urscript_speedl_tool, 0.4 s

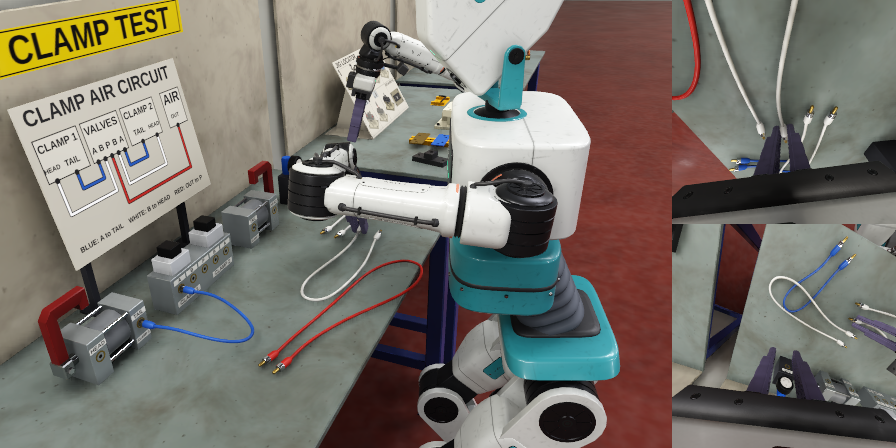R 27 485 1461, -24 97 4, -16 0 -99, 30. L 33 648 1243, 17 87 46, -94 0 34, 13. Base. Camera 677, -2 46 89, 100 4 0

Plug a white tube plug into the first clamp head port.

speedl(in_tool([0.000, 0.000, 0.000, 0.00, 0.00, 0.00]), a=5) # right
rq_move(195) # right
speedl(in_tool([0.061, 0.040, -0.175, -0.17, 0.03, -0.30]), a=5) # left
rq_move(255) # left
set_base([0.000, 0.000, 0.000])
